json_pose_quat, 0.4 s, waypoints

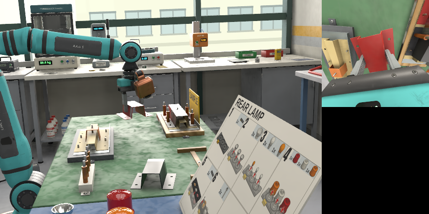R 470 135 106, 0 0 -100, 83 56 0, 55. Camera 869 -1365 442, -18 96 -21, 98 18 -4
{"arm": {"position": [0.470, 0.135, 0.106], "rotation": [0.001, -0.469, -0.883, -0.002], "gripper": 0.055}}

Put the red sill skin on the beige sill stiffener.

{"arm": {"position": [0.338, 0.040, 0.108], "rotation": [0.002, -0.597, -0.802, -0.003], "gripper": 0.045}}
